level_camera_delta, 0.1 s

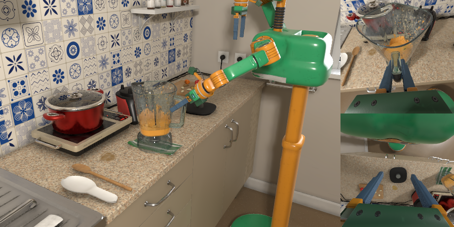R 331 230 1586, 0 100 0, -51 0 -86, 80. L 23 450 1182, -66 63 41, 53 0 85, 19. Camera 640, 0 37 93, 100 -1 0

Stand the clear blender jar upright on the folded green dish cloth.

R501500500 L500500500500500500511
